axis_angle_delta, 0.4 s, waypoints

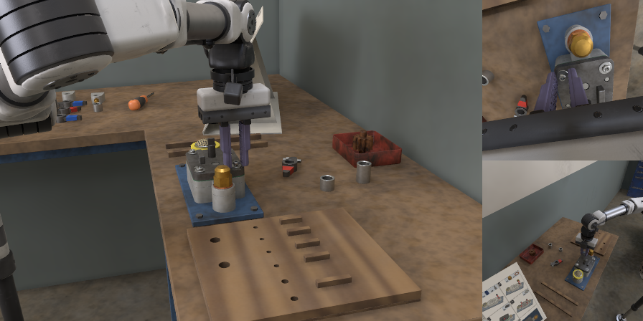R 571 -41 78, 0 0 -100, -100 -1 0, 18. Base. Camera 400 -822 383, 21 91 -36, 97 -24 -3

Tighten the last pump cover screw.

position: 0.0 0.0 0.1; rotation: 0.00 0.00 1.00 17.6
base: 0.0 0.0 0.0
